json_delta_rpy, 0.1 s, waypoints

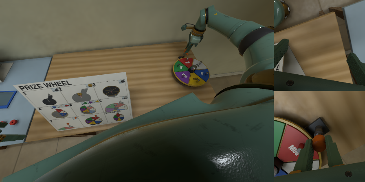R 479 -580 90, 0 0 -100, 78 -63 0, 23. L 352 471 126, 0 0 -100, 74 67 0, 110. Base. Camera 117 -25 567, 39 -17 -90, -40 -91 0

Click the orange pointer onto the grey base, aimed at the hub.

{"right": {"position": {"x": -0.1, "y": 0.1, "z": -9.9}, "rotation": {"roll": 0.1, "pitch": -0.3, "yaw": -0.2}, "grip": 0.10}, "left": {"position": {"x": 0.1, "y": 0.0, "z": 0.0}, "rotation": {"roll": 0.0, "pitch": 0.0, "yaw": 0.2}}, "base": {"forward": -0.2, "left": -0.4, "turn_left": 0.0}}
